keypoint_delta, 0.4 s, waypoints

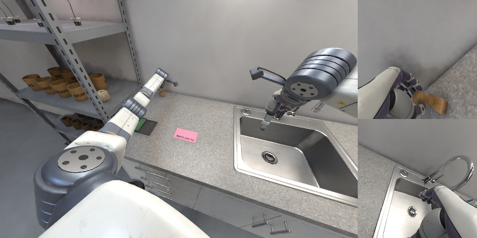R 317 292 315, 0 100 0, 62 0 78, 96, tips 15 -12 123, 21 106 124, 4 106 125, -13 107 122, -28 104 102. L -136 467 846, -34 91 26, -21 19 -96, 24, tips 15 -28 124, 22 -67 126, 4 -68 125, -12 -63 122, -27 -65 109. Base. Camera 536, 0 69 73, 100 0 0

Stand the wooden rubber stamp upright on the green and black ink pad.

R500500500 L481462453509497524507503492t501488497i499509498m501507498r500502500l500502500
